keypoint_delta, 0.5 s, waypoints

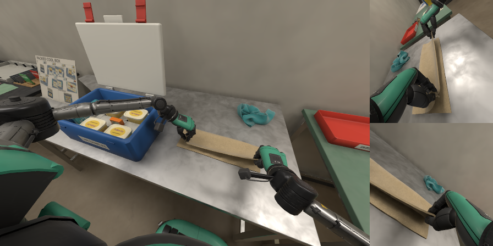R 274 461 248, 11 93 36, 29 -37 88, 0, tips 16 36 125, 20 50 125, 4 49 126, -12 47 122, -28 49 110. L -6 463 361, 0 100 0, -100 0 3, 0, tips 10 -39 124, 20 -52 126, 2 -53 127, -13 -47 122, -27 -49 110. Base. Head 20 40. Camera 1333, -2 71 71, 100 3 0

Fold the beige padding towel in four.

R500504499500500499500500499t502524490i500487495m500493497 L500504498499500499499500499t508471487i499518492m502511494r500500500l500499500 B500500500
